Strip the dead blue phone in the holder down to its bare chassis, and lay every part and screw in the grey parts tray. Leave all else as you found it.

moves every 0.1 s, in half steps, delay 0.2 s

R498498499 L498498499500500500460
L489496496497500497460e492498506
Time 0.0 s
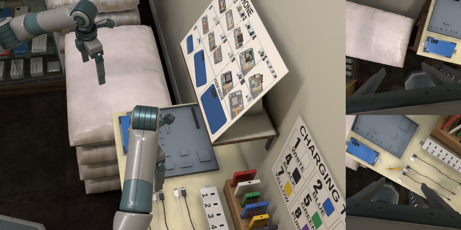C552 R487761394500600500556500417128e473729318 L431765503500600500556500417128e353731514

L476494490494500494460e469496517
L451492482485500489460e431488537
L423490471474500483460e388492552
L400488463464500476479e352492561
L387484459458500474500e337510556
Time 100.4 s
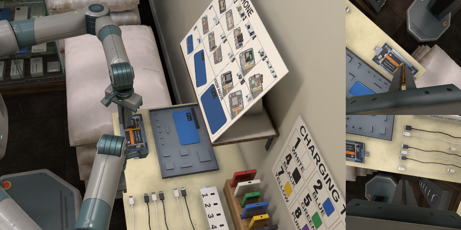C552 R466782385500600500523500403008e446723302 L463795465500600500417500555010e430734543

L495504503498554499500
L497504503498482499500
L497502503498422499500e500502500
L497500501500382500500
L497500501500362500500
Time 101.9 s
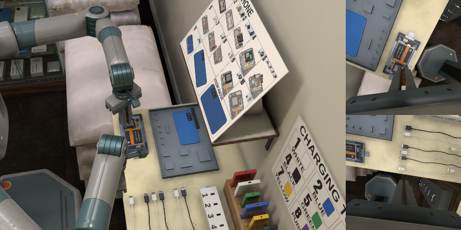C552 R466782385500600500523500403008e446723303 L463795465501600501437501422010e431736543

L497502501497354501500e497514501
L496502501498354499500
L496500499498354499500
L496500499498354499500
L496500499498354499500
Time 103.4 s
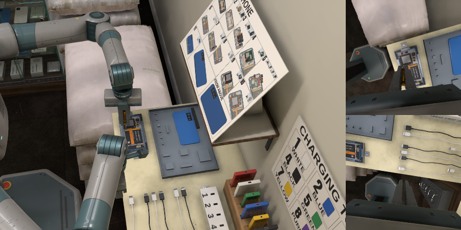C552 R466782385500600500523500403008e446723303 L463795466500600500600500509010e430742542

L502496501
L502494501501508498500
L502494501501546498500
L502494501499588497500
L502494501499622497500
L501496503499638497500
L499496504500644500500
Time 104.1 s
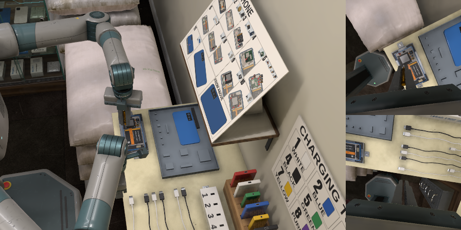C552 R466782385500600500523500403008e446723303 L463795465500600500599500483010e430741542

L499498504500646500500e502482501
L499498502500646500500
L497498501500648500500
L497498501500648500500
L497498501500646500500
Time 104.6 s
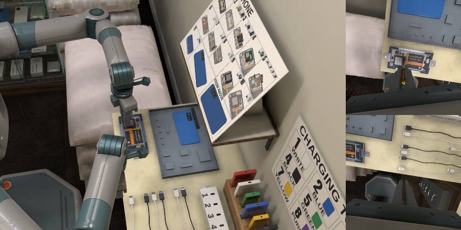C552 R466782385500600500523500403008e446723303 L463795466500600500541500409010e430739543

L498498499501646498500
L498498499501646498500
L498498499501648498500
L498500499500646500500e503486497
L498500499500646500500
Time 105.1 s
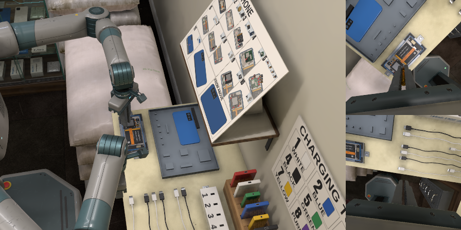C552 R466782385500600500523500403008e446723303 L463794465500600500446500416010e430737543

L497500501500646500500
L496498501501648498500
L495498503501648498500
L495500503501646498500
L497500501500646500500
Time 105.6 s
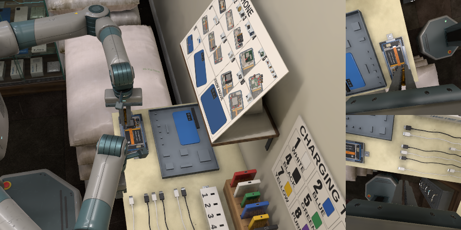C552 R466782385500600500523500403008e446723303 L463795465500600500400500500010e430735543

L497500501500646500500
L497500501500640500500
L497502501500602500500
L497504503500552500500
L497506501500482500500e500500500
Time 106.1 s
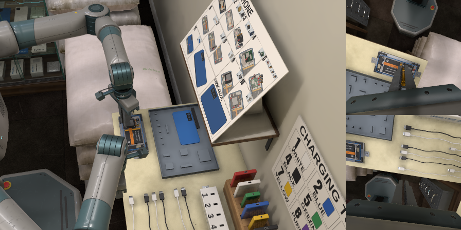C552 R466782385500600500523500403008e446723303 L463795465500600500443500582010e430734543

L499506502500422500500
L499506502500382500500
L499506502500362500500
L499506502500354500500
L500504500500352500500
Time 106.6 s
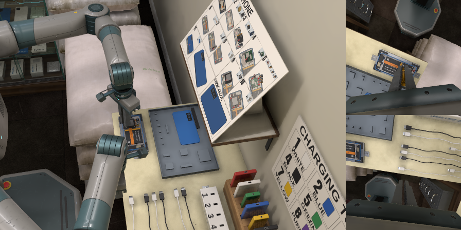C552 R466782385500600500523500403008e446723303 L463795465500600500424500565010e430734544

L500504500500352500500e501510498
L499504502500352500500
L499506502498350499500
L499506502499350497500
L499506502501350498500
